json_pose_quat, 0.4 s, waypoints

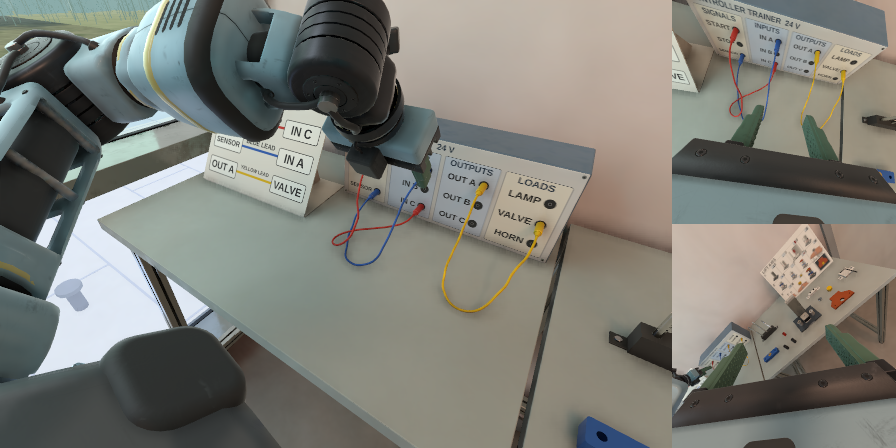R 191 -402 412, 91 4 -42, -15 -89 -42, 110. L 529 275 225, 66 10 -75, 16 -99 1, 55. Base. Head 45 36. Camera 193 62 423, 57 57 -59, 70 -71 0
{"right": {"position": [0.191, -0.402, 0.412], "rotation": [0.141, -0.822, 0.182, -0.521], "gripper": 0.110}, "left": {"position": [0.529, 0.275, 0.225], "rotation": [0.024, -0.931, -0.076, -0.356], "gripper": 0.055}, "base": [0.000, 0.000, 0.000], "head": [0.782, 0.634]}

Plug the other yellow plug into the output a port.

{"done": true}
